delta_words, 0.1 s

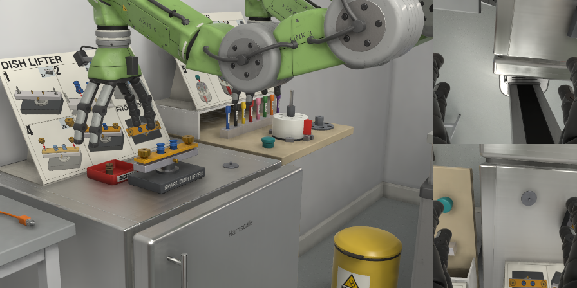R 101 249 1357, -1 100 0, -53 0 -85, 126, tips 18 -74 147, 18 74 147, -18 74 147, -18 -74 147. L -177 247 987, 0 100 1, 54 0 84, 126, tips 18 75 147, 18 -74 147, -18 -74 146, -18 74 146. Base. Camera 422, 0 27 96, 100 -1 0

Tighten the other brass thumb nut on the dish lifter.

R right 11 away 9 tipaway 0t500500500i500500500m500500500r500500500 L left 2 near 15 tipnear 1 ccw 1 close 1t500500500i500501500m500500500r500499500 B500500500
